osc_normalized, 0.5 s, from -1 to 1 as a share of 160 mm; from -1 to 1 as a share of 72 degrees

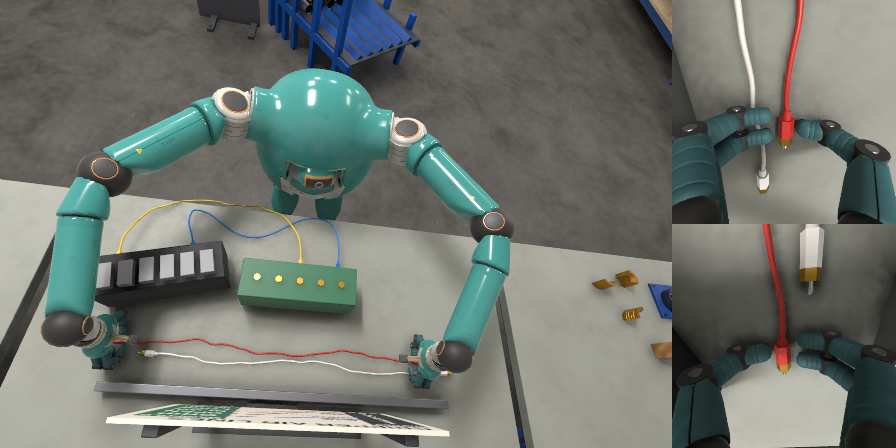R 617 -428 -1, 0 0 -100, 100 0 0, 23, tips 0 -21 129, 12 20 130, -12 19 131. L 616 332 1, 0 0 -100, -100 -1 0, 22, tips 0 20 130, 12 -19 131, -12 -19 130. Base. Camera 692 -40 924, -45 13 -88, -5 98 17

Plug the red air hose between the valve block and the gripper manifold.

[0.000, 0.000, 0.000, 0.000, 0.000, 0.000, 0.64, 0.000, 0.000, 0.000, 0.000, 0.000, 0.000, 0.000, 0.000, 0.000, -0.002, -0.013, 0.001, 0.000, 0.000, 0.000, 0.63, 0.000, 0.000, 0.000, 0.000, 0.000, 0.000, 0.000, -0.004, 0.006, 0.000, 0.000, 0.000]
